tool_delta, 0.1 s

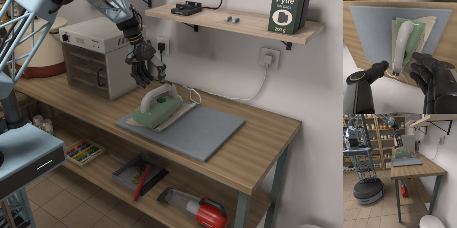R -72 571 1279, 36 93 0, -78 30 55, 57, tips 0 -42 176, 30 39 178, 0 39 178, -30 40 178. Camera 1631, 0 50 87, 100 0 0

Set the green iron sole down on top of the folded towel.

R517520459500501500501t500500500i500500500m500500500r500500500
